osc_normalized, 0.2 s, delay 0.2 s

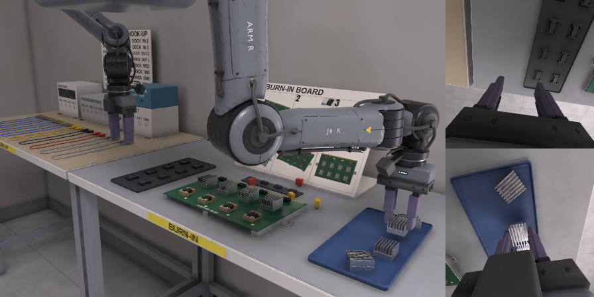R 387 -398 52, 0 0 -100, 5 -100 0, 33. L 240 371 123, 0 0 -100, 0 -100 0, 60. Base. Camera -408 -631 403, 71 65 -26, 68 -74 1

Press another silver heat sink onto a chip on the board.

[-0.070, 0.226, 0.046, 0.000, 0.000, 0.000, 0.99, 0.000, 0.000, 0.000, 0.000, 0.000, 0.000, -0.28, 0.000, 0.000, 0.000]
